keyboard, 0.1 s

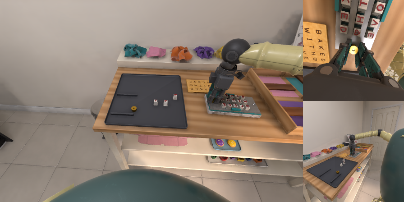R 296 456 450, 0 100 0, -22 0 -98, 22. Camera 1351, 0 73 68, 100 0 0

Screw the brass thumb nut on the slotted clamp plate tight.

> e1 z15
